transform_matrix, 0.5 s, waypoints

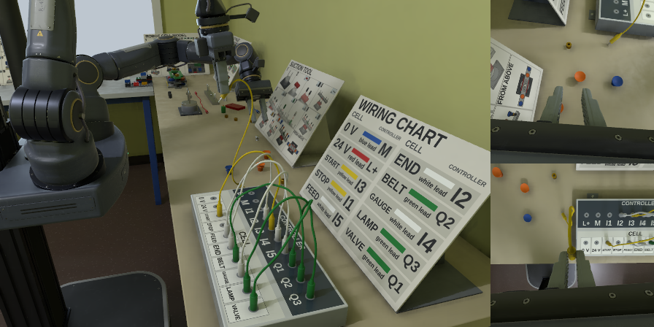R 429 -184 1082, 11 -1 -99, 9 -100 2, 11. L 588 49 923, 3 -64 -77, -100 -4 0, 26. Base. Camera 276 -983 1267, 23 88 -42, 97 -25 0
right matrix: 0.989 0.091 0.113 0.429 0.093 -0.996 -0.013 -0.184 0.111 0.024 -0.994 1.082; gripper: 0.011
left matrix: 0.032 -0.999 0.028 0.588 -0.765 -0.042 -0.643 0.049 0.644 -0.001 -0.765 0.923; gripper: 0.026
base: 0.000 0.000 0.000

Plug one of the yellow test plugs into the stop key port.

right matrix: 0.950 0.081 0.300 0.421 0.078 -0.997 0.022 -0.185 0.301 0.003 -0.954 1.124; gripper: 0.000
left matrix: 0.026 -0.999 0.021 0.588 -0.767 -0.033 -0.641 0.049 0.641 0.001 -0.768 0.923
